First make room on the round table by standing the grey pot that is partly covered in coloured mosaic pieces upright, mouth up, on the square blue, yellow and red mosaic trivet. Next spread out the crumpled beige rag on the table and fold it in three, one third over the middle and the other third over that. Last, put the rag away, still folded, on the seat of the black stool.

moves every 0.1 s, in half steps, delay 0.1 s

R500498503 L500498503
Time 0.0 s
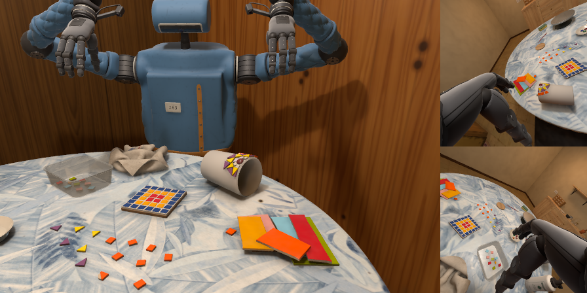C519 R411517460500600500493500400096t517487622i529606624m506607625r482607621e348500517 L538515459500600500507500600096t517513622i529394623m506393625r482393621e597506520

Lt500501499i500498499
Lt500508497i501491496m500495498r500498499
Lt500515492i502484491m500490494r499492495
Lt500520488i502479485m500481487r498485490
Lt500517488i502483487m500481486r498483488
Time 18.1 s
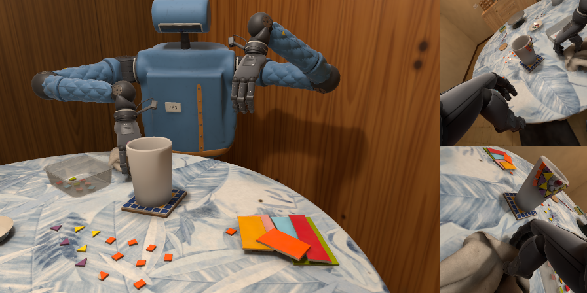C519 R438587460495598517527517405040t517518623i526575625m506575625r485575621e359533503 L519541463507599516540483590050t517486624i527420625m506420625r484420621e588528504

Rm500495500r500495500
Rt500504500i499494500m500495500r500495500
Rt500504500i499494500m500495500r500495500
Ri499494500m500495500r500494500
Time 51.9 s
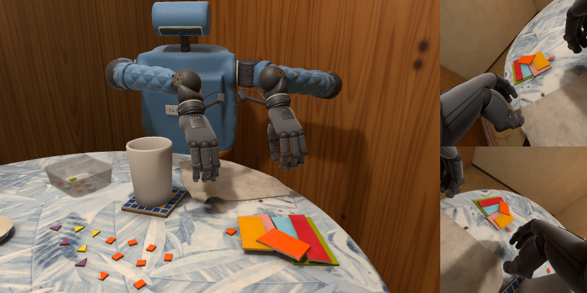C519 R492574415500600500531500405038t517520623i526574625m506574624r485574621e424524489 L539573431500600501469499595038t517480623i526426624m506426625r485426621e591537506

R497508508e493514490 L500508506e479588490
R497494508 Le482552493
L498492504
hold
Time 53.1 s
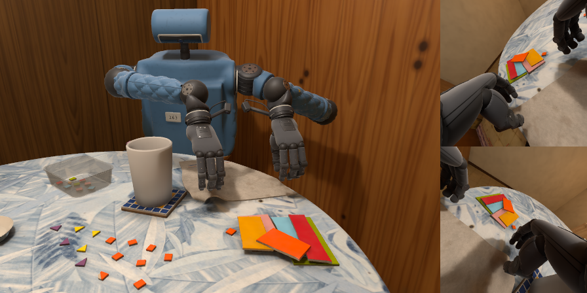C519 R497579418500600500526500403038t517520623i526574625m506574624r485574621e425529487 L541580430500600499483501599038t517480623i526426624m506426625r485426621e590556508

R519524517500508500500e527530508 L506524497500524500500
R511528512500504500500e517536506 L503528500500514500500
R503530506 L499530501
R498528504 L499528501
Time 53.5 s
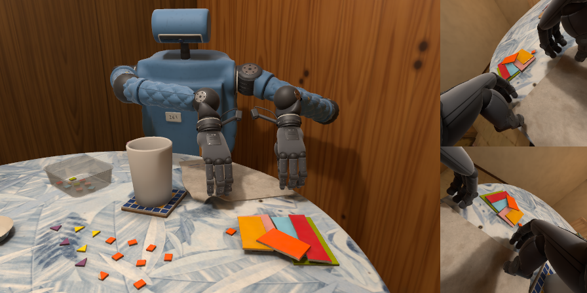C519 R501585421500600500520500402038t517520623i526574625m506574624r485574621e430534488 L542586429500600500501500600038t517480623i526426624m506426625r485426621e593557511

R497520503 L499518501
L500506503
R498498504
Ri500499499 Lt500499500m500501500
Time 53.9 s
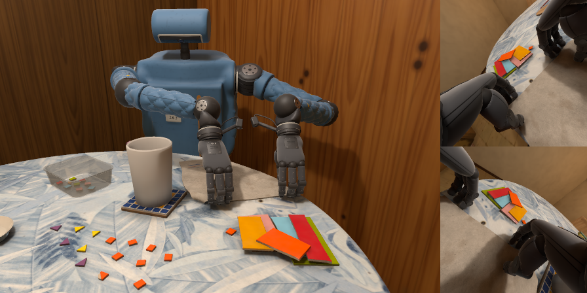C519 R502590421500600500520500402039t517519623i526574625m506574624r485574621e430536489 L542590429500600500501500600038t517480623i526426624m506426625r485426621e593558512

Rt500505500i499494499m500495500r500496500 Lt500495500i500504500m500505500r500505500
Ri500495500
Rr500496500 Li500504500m500505500r500505500
Rt500504500i500497500m500495500r500496500 Lt500496500i500504500m500506500r500505500
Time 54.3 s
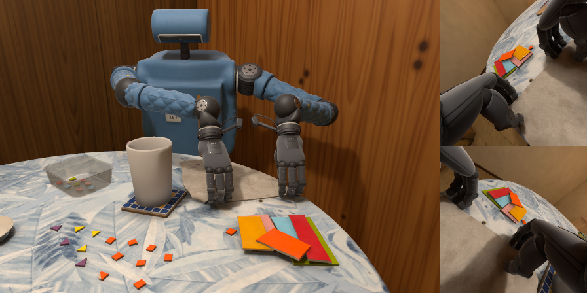C519 R502590421500600500520500402032t517522623i526570624m506571624r485571621e430536489 L543590429500600500501500600032t517478623i526429624m506430625r485429621e593558512

Ri500495500r500496500 Li500504500r500505500
Rt500504500m500495500r500496500 Lt500496500i500504500m500506500r500505500
Rt500504500i500496500m500495500r500496500 Lt500496500i500504500m500506500r500505500
Rt500504500i500495500m500495500r500496500 Lt500496500i500504500m500506500r500505500
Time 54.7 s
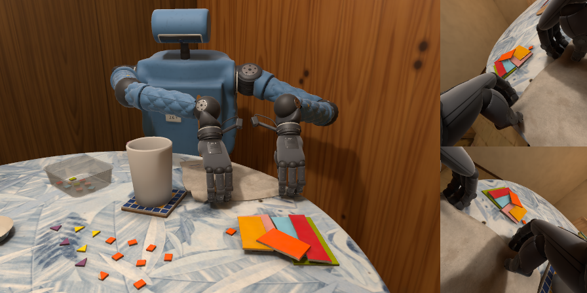C519 R502590421500600500520500402024t517525623i525565625m506566624r486567621e430536489 L543590429500600500501500600023t517474624i525433624m506436625r486435621e593558512

Rt500504500m500495500r500496500 Lt500496500i500504500m500506500r500505500
Rt500504500i500495500m500495500r500496500 Lt500495500i500504500m500506500r500505500
Rt500505500i500495500m500495500r500496500 Lt500495500i500504500m500506500r500505500
Rt500505500i500495500m500495500r500496500 Lt500495500i500505500m500506499r500505500
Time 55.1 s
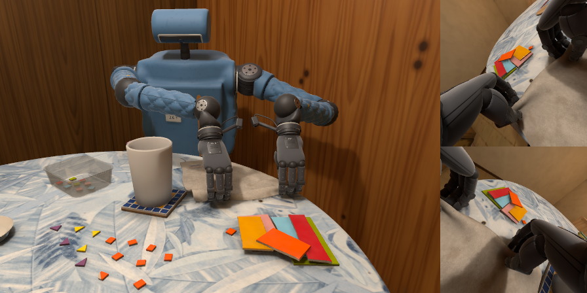C519 R502590421500600500520500402015t517529624i525560625m506560625r486562621e430536489 L543590429500600500501500600013t517470624i525438625m506443625r486441621e593558512

Rt500505500i500495500m500495500r500496500 Lt500495500i500505500m500506499r500505500
Rt500505500i499495500m500495500r500496500 Lt500494500i500505500m500506500r500505500
Rt500506500i499494500m500495500r500496500 Lt500494500i500505500r500505500
Rt500506500i499494500m500494500r500496500 Lt500496499i499505500m500504499r500505500
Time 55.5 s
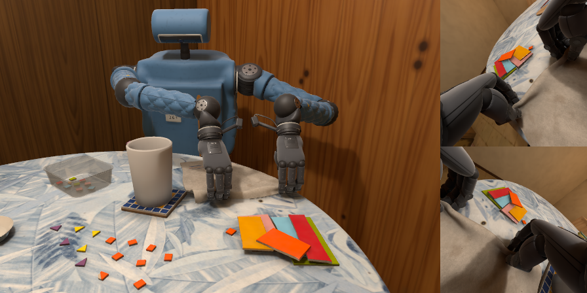C519 R502590421500600500520500402005t516533624i524555625m506554625r487557621e430536489 L542590429500600500501500600004t517467624i524443625m506449626r487447621e593558512

Ri499493498m500494499r500496500 Lt500497499i499506500r500504500
Rt502518494i499489496m500494497r501493500 Li499507499m500503498
Rt504532487i499482492m500490494 Lt501488497i500505498m500505498
Rt506541480i498478489m500487493 Lt503475491i499512494m500509495
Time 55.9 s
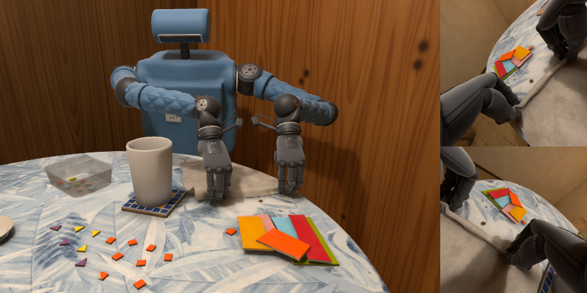C519 R502590421500600500520500402002t516533625i524550625m506551626r487552621e430536489 L542590429500600500501500600002t516467625i524447626m506450626r487452621e593558512

Lt505463484i499518491m500512494
Lt505459481i498519490m500513493
R497490503 L499492501
R496476501 L499484501
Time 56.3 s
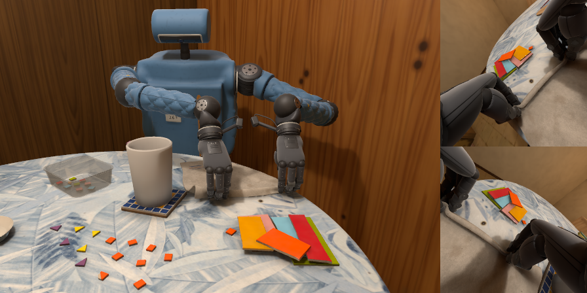C519 R502590421500600500520500402000t516535624i524551625m506551626r487548621e430536489 L542590429500600500501500600000t516465624i524448625m506450626r487452621e593558512

R496460501 L499474501
R497450503497500500500 L497468503497500500500m500514492
R497446503496498498500 L496466504497498500500
R499442501496496498500 L498466504497496500500
